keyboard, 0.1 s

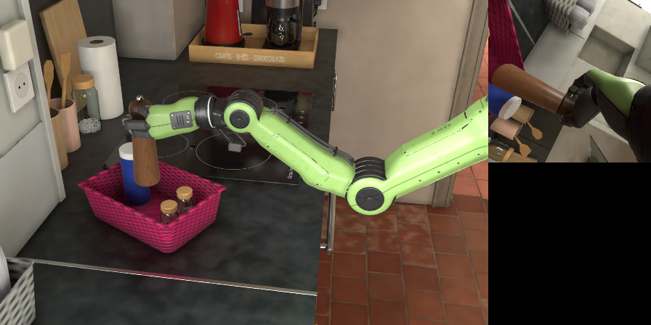R -204 499 1031, -66 17 73, -74 2 -67, 40, tips 15 19 124, 23 73 126, 6 74 125, -10 43 55. Camera 764, 0 51 86, 100 0 0

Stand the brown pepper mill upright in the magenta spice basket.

> a3 f4 x15
